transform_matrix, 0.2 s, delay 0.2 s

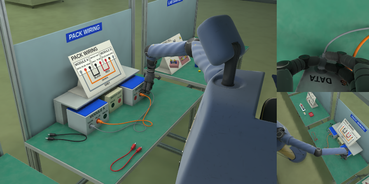R 741 -941 52, 9 1 -100, -2 100 1, 10, tips 0 -18 159, 15 14 159, -15 15 161. Base. Camera -50 917 1124, 38 -80 -47, -90 -43 1
matrix: -0.996 -0.022 0.086 0.741 -0.021 1.000 0.011 -0.941 -0.086 0.010 -0.996 0.052; gripper: 0.010; thumb: 0.000 -0.018 0.159; index: 0.015 0.014 0.159; middle: -0.015 0.015 0.161
base: 0.000 0.000 0.000

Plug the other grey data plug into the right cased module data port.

matrix: -0.996 -0.025 0.090 0.752 -0.024 1.000 0.010 -0.941 -0.090 0.008 -0.996 0.053; gripper: 0.000; thumb: 0.000 -0.001 0.149; index: 0.015 0.002 0.153; middle: -0.015 0.001 0.153
base: 0.000 0.000 -0.001
